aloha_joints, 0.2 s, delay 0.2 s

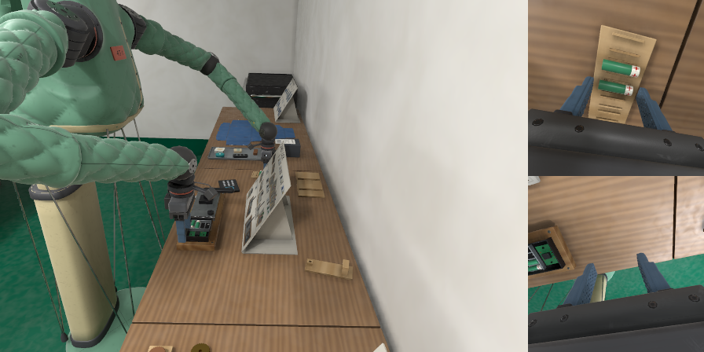R joints 56 79 -99 138 -127 68 -113, 398 -361 182, 0 0 -100, 0 -100 0, 60. L joints 54 59 -93 99 -116 60 39, 641 402 30, 0 0 -100, 13 99 0, 64. Torso joints 932. Base. Camera 603 -1183 745, 1 91 -42, 100 0 3
[0.950, 1.038, -1.624, 1.725, -2.019, 1.054, 0.686, 0.58, 0.985, 1.378, -1.728, 2.400, -2.225, 1.188, -1.981, 0.54, 0.932, 0.000, 0.000, 0.000]

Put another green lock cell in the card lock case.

[0.950, 1.037, -1.623, 1.723, -2.017, 1.056, 0.685, 0.25, 0.985, 1.378, -1.728, 2.400, -2.225, 1.188, -1.981, 0.54, 0.932, 0.000, 0.000, 0.000]
